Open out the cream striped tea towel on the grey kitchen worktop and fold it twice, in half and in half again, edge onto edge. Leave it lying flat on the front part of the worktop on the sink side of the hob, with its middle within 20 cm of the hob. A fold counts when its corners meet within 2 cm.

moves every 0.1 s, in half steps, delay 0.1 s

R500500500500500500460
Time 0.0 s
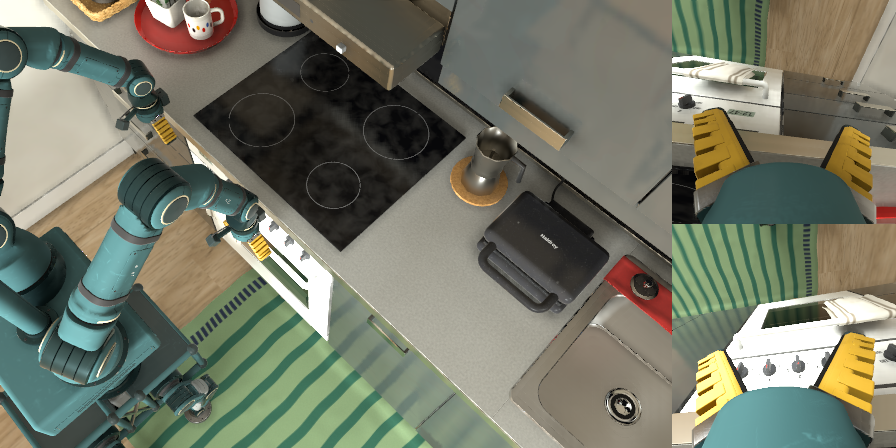C564 R456844406500600500431500572087e430723371 L393831484500600500431500572087e346722449

R496510500501496503460
R492526498500490509460
R484552496499478518500
R478576495499468527500
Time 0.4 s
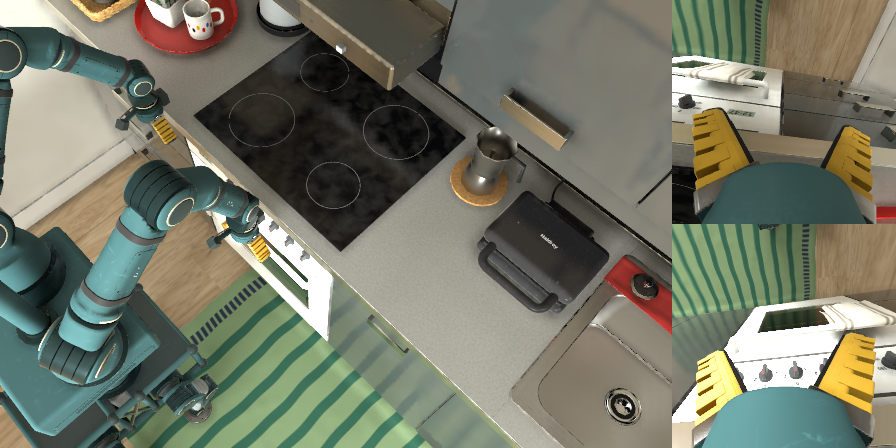C564 R454848406496600500427497569086e433724371 L392831483500600500431500572087e346722449

R467596494502460535460
R462602495507458538473
R454604496513458539500
R453596499519462540500
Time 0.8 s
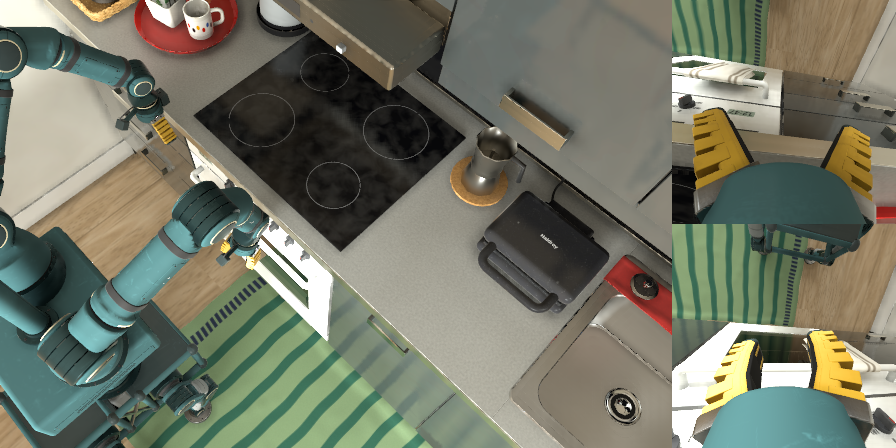C564 R447867405472596497414477545047e449742371 L393831484500600500431500572087e346722449

R447590501527466539500
R445588505534468539500
R446584512540474535500
R448576517546480532500
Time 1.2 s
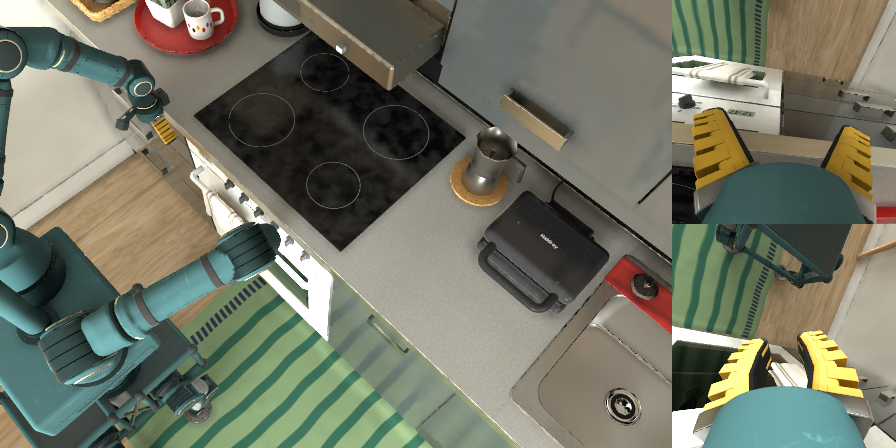C564 R437886405447585505417448517031e464767364 L393831484500600500431500572087e346722449

R448570520551484527500
R453562525554490522500
R461556531558496515500
R469550536560504507500
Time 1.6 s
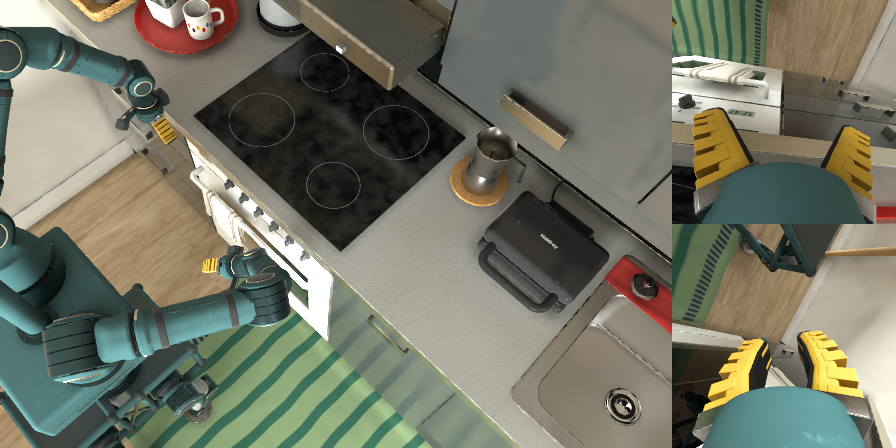C564 R427900410431568526428432487031e472796349 L393831484500600500431500572087e346722449

R479546539559510500500
R490542540556516496500
R504538539554522488500
R517536536549528481500
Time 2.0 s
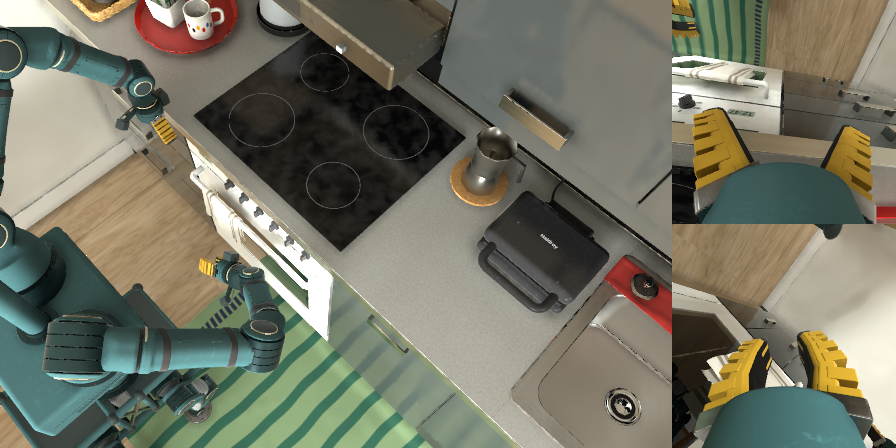C564 R423909418434551555426442466031e468823332 L393831484500600500431500572087e346722449

R530536532544532474500
R542536527537536470500
R553538519529538468500
R560534512522538468500
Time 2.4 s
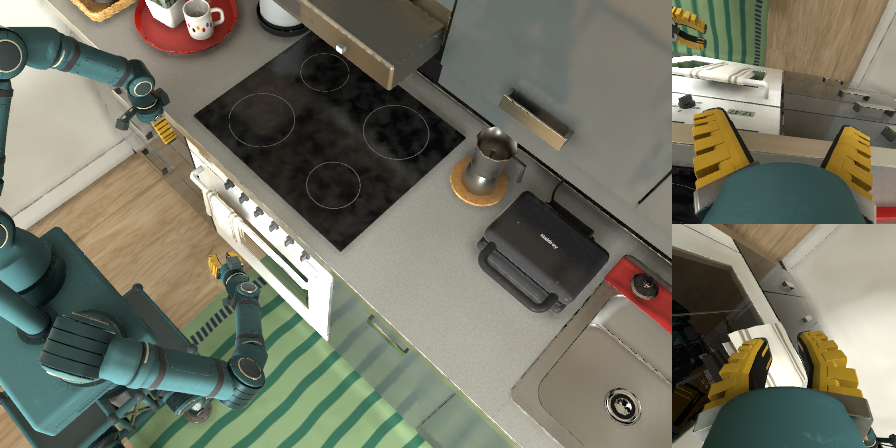C564 R430916424458541581410466471031e455845317 L393831484500600500431500572087e346722449

R555530507515534472500e447546476
R539522503509524480500e478518495
R525516500505516487500e496504503
R513508500502510492500e499502502
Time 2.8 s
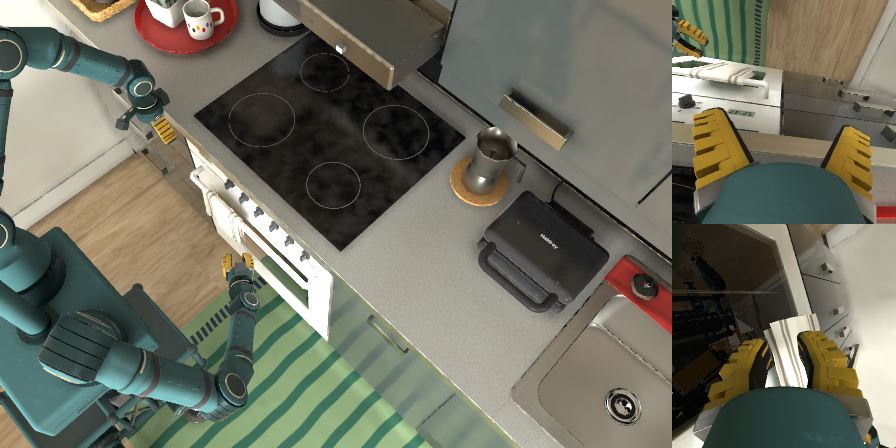C564 R440921426482538591402485487031e444855312 L393831484500600500431500572087e346722449

R504504500
hold
hold
R495504509e504498514
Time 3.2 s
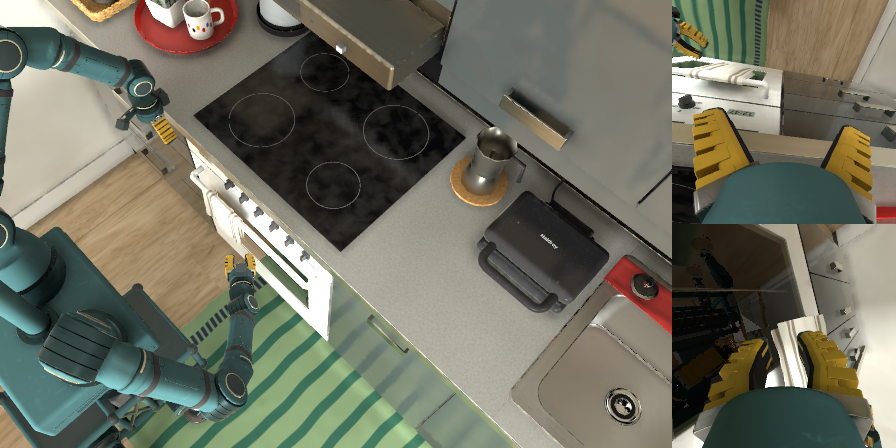C564 R441922426486538592401487490031e444855312 L393831484500600500431500572087e346722449

R491508520e509496530
R488512535e515492549
R486516543e517490561
R489512542e512490561
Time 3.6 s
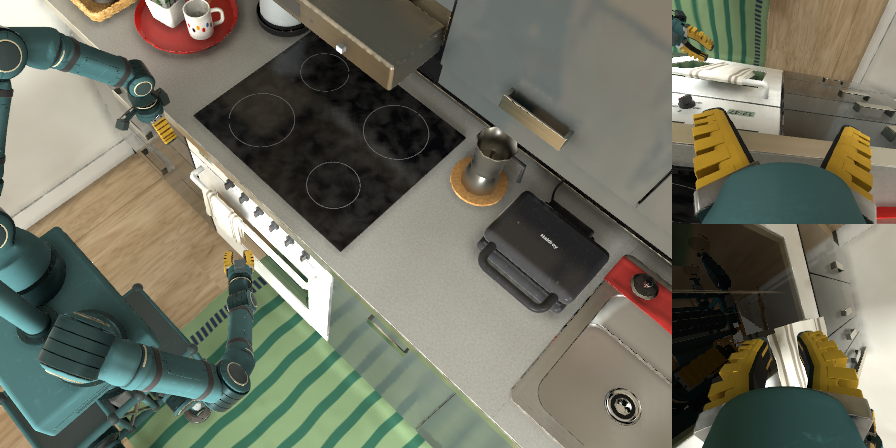C564 R439924431486537592401487490031e445854318 L393831484500600500431500572087e346722449

R492506536e509490550
R495502534500500500500
R496502532500498500500
R494500528500494500500
